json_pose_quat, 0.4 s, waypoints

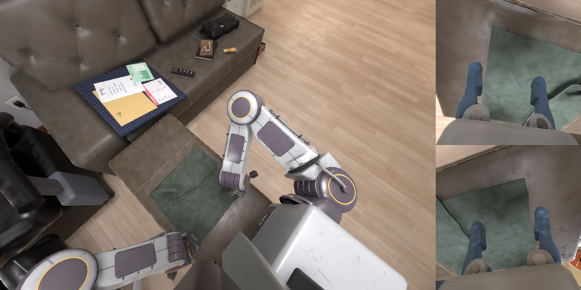R 178 -135 103, -2 0 -100, -100 0 2, 72. L 177 142 103, -1 0 -100, 100 -1 -1, 72. Base. Camera 197 -41 794, 24 -27 -93, -74 -68 0
{"right": {"position": [0.178, -0.135, 0.103], "rotation": [0.006, 0.707, -0.707, -0.005], "gripper": 0.072}, "left": {"position": [0.177, 0.142, 0.103], "rotation": [0.002, -0.710, -0.705, 0.004], "gripper": 0.072}, "base": [0.000, 0.000, 0.000]}

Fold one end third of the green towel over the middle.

{"right": {"position": [0.180, -0.136, 0.103], "rotation": [0.000, 0.707, -0.707, -0.001]}, "left": {"position": [0.179, 0.141, 0.104], "rotation": [0.003, -0.710, -0.705, 0.003]}, "base": [-0.050, 0.001, -0.001]}
